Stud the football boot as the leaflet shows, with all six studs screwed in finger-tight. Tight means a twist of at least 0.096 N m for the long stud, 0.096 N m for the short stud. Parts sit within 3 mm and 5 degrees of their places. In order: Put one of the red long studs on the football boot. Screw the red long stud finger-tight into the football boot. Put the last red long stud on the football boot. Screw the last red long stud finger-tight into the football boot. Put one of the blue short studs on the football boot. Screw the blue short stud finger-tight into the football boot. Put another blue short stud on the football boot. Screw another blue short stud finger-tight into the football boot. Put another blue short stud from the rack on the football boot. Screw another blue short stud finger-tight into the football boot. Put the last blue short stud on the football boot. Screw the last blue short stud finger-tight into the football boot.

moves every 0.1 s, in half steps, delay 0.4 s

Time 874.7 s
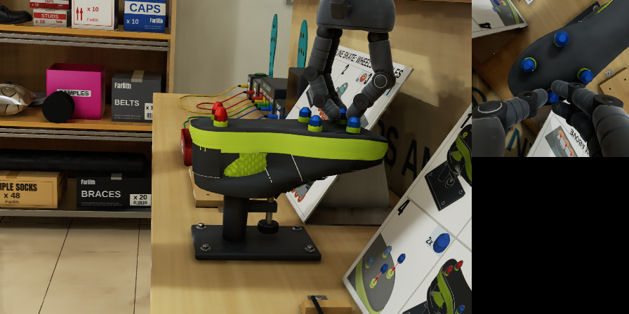C515 R542536469500600500421500561004t500485676i515510678m485513677e470451385

R494496504500596500500e503504499
R496496504500596500500e504502500
R496496504500596500500e504504500
R496496504500592500500e496496503
R496496504500580500500e479478512
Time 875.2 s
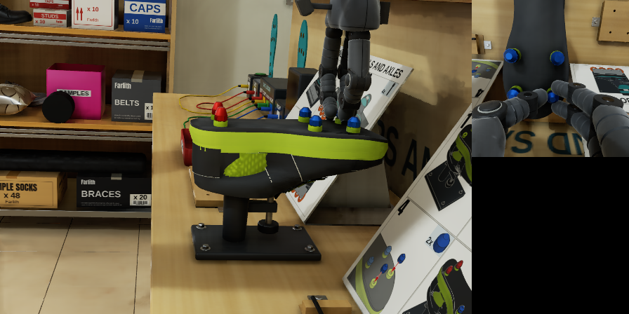C515 R541536469500600500497500600004t500485676i515510678m485513677e470451385

R496496504500566500500e469468518
R496496503500548500500e472472515
R496496503501530498500e482482509
R496496503501514498500
hold
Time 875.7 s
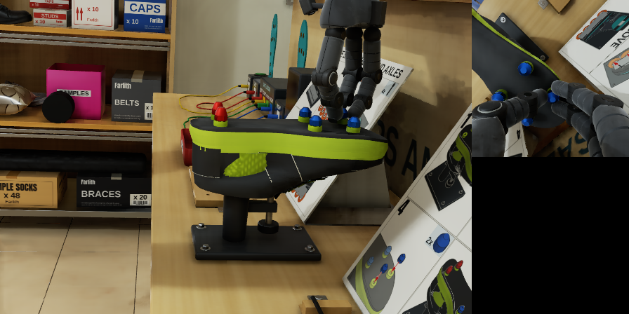C515 R540536470500600500572500570004t500485676i515510677m485512677e468449386

hold
Rt500504499i500498499m500497499
Rt500501500i500499500m500499500
Rt500499500i500501500m500501500
Rt500497500i500503500m500503500
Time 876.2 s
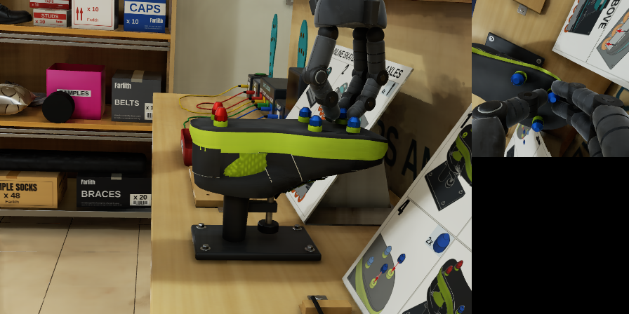C515 R540536470500600500587500549004t500485676i515510678m485513677e463444389

Rt500497500i500504500m500504500
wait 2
R499498502
R499498502500496500500e499496506
R499498502500484500500i500502500e489488513
R497496501500468500500i500503500
